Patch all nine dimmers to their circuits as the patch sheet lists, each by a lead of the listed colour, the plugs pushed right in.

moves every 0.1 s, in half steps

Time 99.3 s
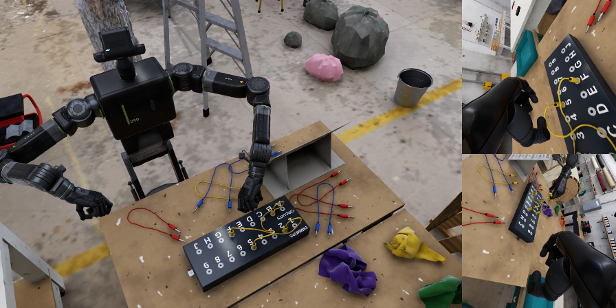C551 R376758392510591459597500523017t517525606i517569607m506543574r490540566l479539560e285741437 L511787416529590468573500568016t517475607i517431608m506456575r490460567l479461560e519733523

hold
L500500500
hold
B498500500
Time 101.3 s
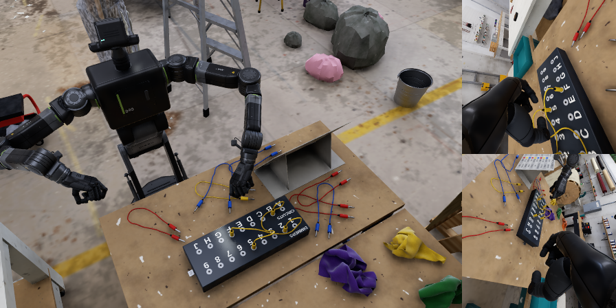C551 R368758407510591459597500523017t517525606i517569607m506543574r490540566l479539560e277741452 L503787432529591469573500568016t517475607i517431608m506456575r490460567l479461560e511733538

L491502507499486508500
L481506514498472516500
L478508516496466523500
L479508514496466523500
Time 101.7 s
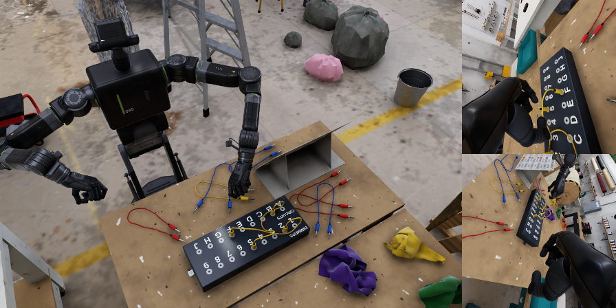C551 R368758408510591459597500523017t517525606i517569607m506543574r490540566l479539560e277740452 L500788434525593472562507578016t517475607i517431608m506456575r490460567l479461560e512733541

L479510514498466522500
L477512514498466522500
L475510515496466523500
L475510515497464524500
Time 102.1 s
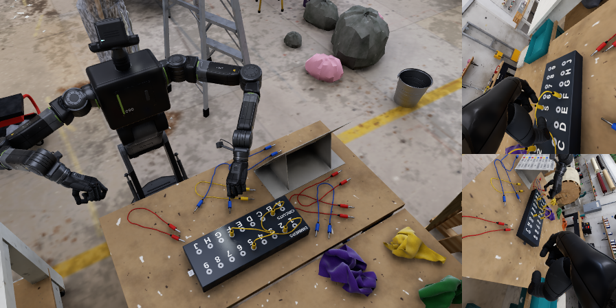C551 R368758407510591459597500523017t517525606i517569607m506543574r490540566l479539560e277741452 L495791436516596475540517590016t517475607i517431608m506456575r490460567l479461560e513733544

L476510517499464524500
L474512517498466522500
L474512517498466522500
L474514517496464523500
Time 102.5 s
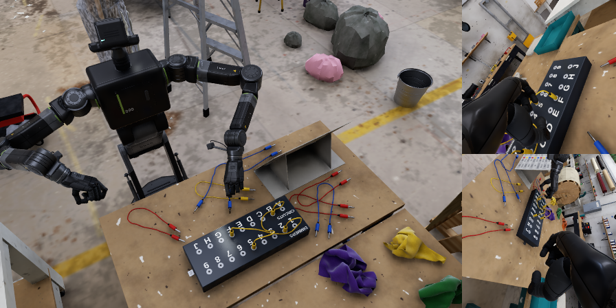C551 R368758407510591459597500523017t517525606i517569607m506543574r490540566l479539560e277741452 L490794439506597477514522597016t517475607i517431608m506456575r490460567l479461560e513737547

L474514517496464523500
L472516517496466523500e499528510
L472516517498466522500
L470516519499464524500
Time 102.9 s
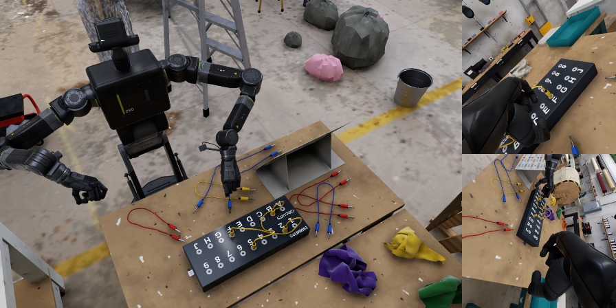C551 R368758407510591459597500523017t517525606i517569607m506543574r490540566l479539560e277741452 L484797442497597475486524596016t517475607i517431608m506456575r490460567l479461560e513743549

L470516519499464524500
L468518521498466522500
L466520522498466522500
L464522522496466523500
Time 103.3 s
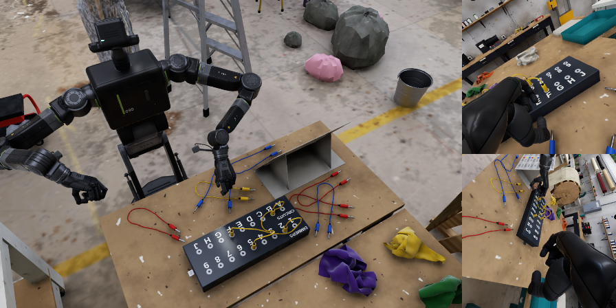C551 R368758407510591459597500523017t517525606i517569607m506543574r490540566l479539560e277741452 L477801446488595472460521589016t517475607i517431608m506456575r490460567l479461560e512750550

L462526522496466523500
L462526522498466522500
L458530525498464522500
L455532527498464522500e483540488
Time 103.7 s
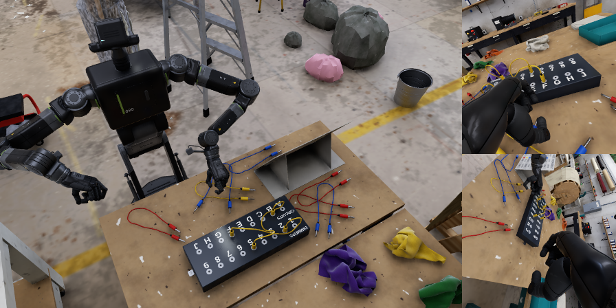C551 R368758408510591459597500523017t517525606i517569607m506543574r490540566l479539560e277741452 L469807450481592466437514576016t517475607i517431608m506456575r490460567l479461560e509758549

L453538529498466522500
L451546529498466522500
L451566529498468520500
L457580527498470518500e463566496
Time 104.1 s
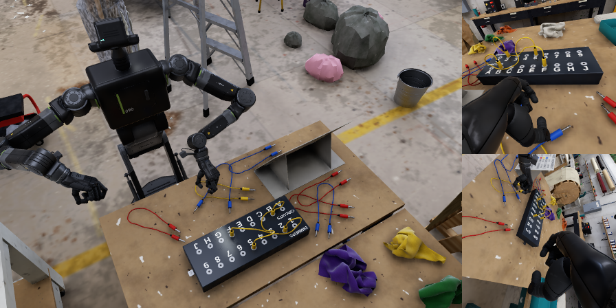C551 R368758407510591459597500523017t517525606i517569607m506543574r490540566l479539560e277740452 L459816455475588460419504559016t517475607i517431608m506456575r490460567l479461560e504769547

L472594519499480512500e468556501
L487594509e474542505
L496564504
hold
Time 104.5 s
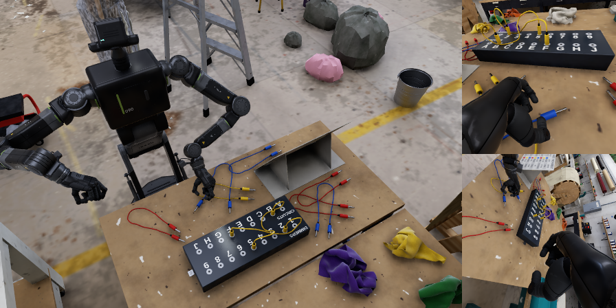C551 R368758407510591459597500523017t517525606i517569607m506543574r490540566l479539560e277740452 L455834457474587457414500551016t517475607i517431608m506456574r490460567l479461560e498778548

hold
L502498502
hold
L500508498
L495528490500496500500
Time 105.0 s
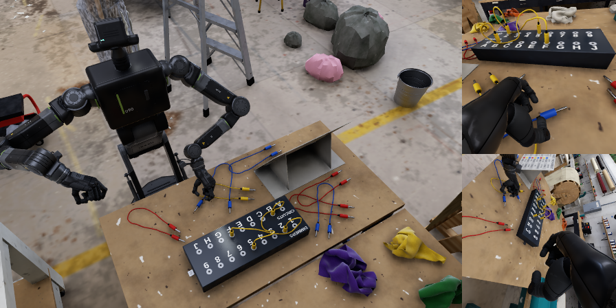C551 R368758408510591459597500523017t517525606i517569607m506543574r490540566l479539560e277740452 L455834457475587457414500551016t517475607i517431608m506456574r490460567l479461560e498778548

L493540489498494500500
L495540492
L498528498
L500512502
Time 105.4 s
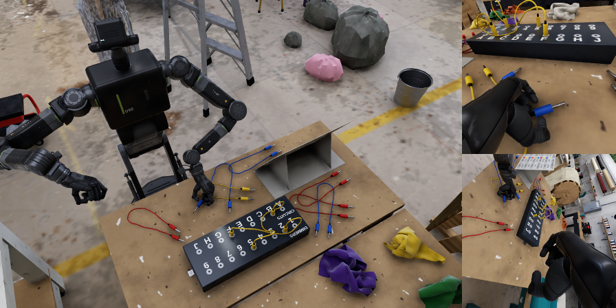C551 R368758407510591459597500523017t517525606i517569607m506543574r490540566l479539560e277740452 L454842455476586456413500549016t517475607i517431608m506456574r490460567l479461560e494783547

hold
hold
hold
hold
